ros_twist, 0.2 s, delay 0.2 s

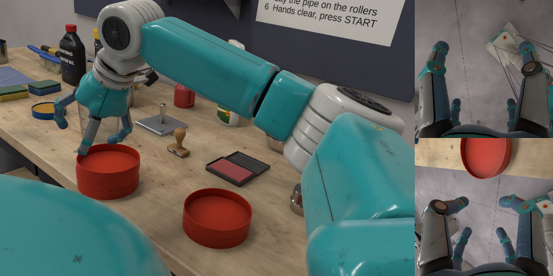R 569 -72 1090, 34 36 -87, -94 3 -35, 66, tips 0 -40 123, 39 0 123, 0 40 123, -40 0 123. L 385 99 1152, 0 0 -100, 0 -100 0, 126, tips 0 73 123, 73 0 123, 0 -73 123, -73 0 123. Camera 23 -197 1348, 90 -13 -42, -9 -99 11

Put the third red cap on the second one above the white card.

finished: true
